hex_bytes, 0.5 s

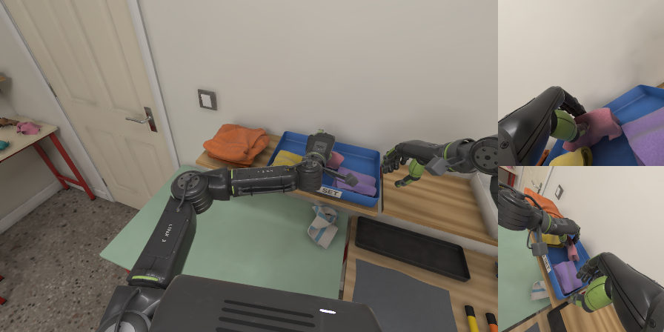R 367 425 439, -5 99 16, -30 -17 94, 27, tips 15 26 124, 21 68 125, 4 68 125, -13 69 122, -28 71 109. L 254 492 623, 31 72 63, -27 70 -66, 6, tips 15 -35 124, 20 -57 126, 5 -56 126, -12 -83 122, -28 -90 109. Base. Camera 923, 0 67 75, 100 0 0

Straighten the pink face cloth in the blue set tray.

800800800800800800B6E8008008008008008008008008008008008008008008007E87717E376380D7ECFE9800800800800800800800800800800800800800800800800800800
